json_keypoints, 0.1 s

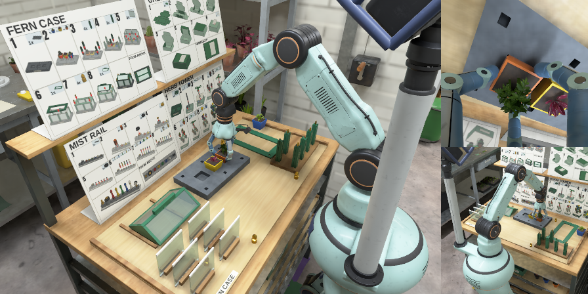R 523 -87 64, 1 1 -100, 9 100 1, 53, tips 0 -31 146, 32 19 146, -31 18 146. Base. Camera -25 793 810, 44 -69 -57, -84 -54 0
{"arm": {"points": [522.0, -87.2, 183.7, 519.6, -123.0, 63.5, 526.1, -50.1, 63.9], "thumb": [0.0, -31.4, 145.9], "index": [32.2, 18.7, 146.4], "middle": [-30.5, 17.6, 146.4]}, "base": [0.0, 0.0, 0.000]}

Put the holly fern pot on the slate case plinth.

{"arm": {"points": [521.9, -87.2, 183.9, 519.1, -126.0, 63.7, 526.3, -46.9, 64.2], "thumb": [0.0, -34.9, 145.9], "index": [35.7, 20.8, 146.6], "middle": [-33.9, 19.8, 146.5]}, "base": [-0.1, 0.0, 0.000]}
